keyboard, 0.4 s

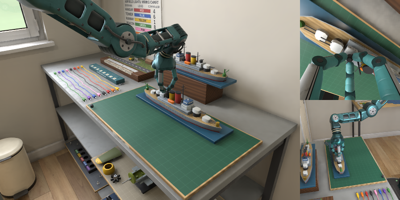R 42 394 872, 0 100 0, 61 0 -79, 12, tips 0 -16 152, 13 7 152, -12 7 152. Base. Camera 491, -2 46 89, 100 5 0

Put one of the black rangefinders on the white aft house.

> f4 x4
